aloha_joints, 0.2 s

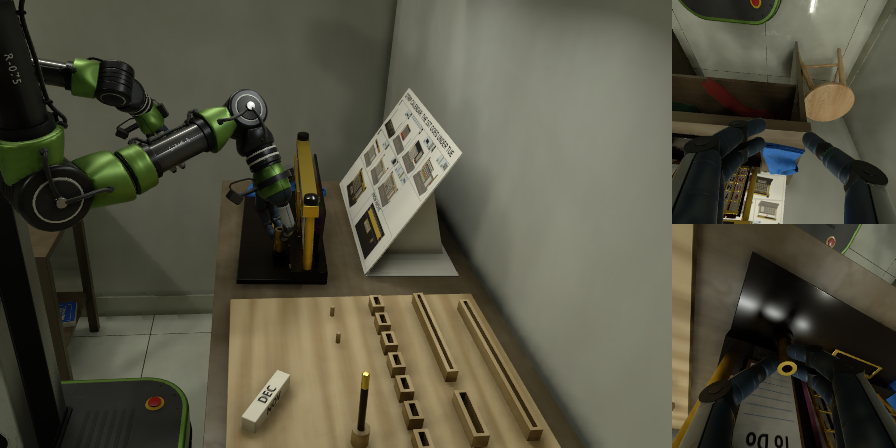R joints -35 -1 107 -39 -97 -86, 453 -39 875, 17 14 -98, -47 88 5, 8, tips 0 -13 144, 12 12 145, -12 13 146. L joints 7 -56 135 -45 -56 -69, 228 295 882, 48 -1 -88, 1 100 -1, 39, tips 0 29 145, 12 -28 146, -12 -28 147. Torso joints 678. Base. Camera 386 -996 1423, 16 86 -48, 99 -14 7
[0.119, -0.973, 2.365, -0.786, -0.982, -1.197, 0.31, 0.000, 0.029, 0.145, 0.012, -0.028, 0.146, -0.012, -0.028, 0.147, -0.612, -0.026, 1.861, -0.675, -1.686, -1.500, 0.06, 0.000, -0.013, 0.144, 0.012, 0.012, 0.145, -0.012, 0.013, 0.146, 0.678, 0.000, 0.000, 0.000]

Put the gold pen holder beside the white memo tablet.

[0.119, -0.973, 2.365, -0.786, -0.982, -1.197, 0.31, 0.000, 0.028, 0.145, 0.012, -0.028, 0.146, -0.012, -0.027, 0.146, -0.613, -0.030, 1.848, -0.675, -1.674, -1.489, 0.00, 0.000, -0.002, 0.140, 0.012, 0.004, 0.142, -0.012, 0.001, 0.141, 0.678, 0.000, 0.000, 0.000]
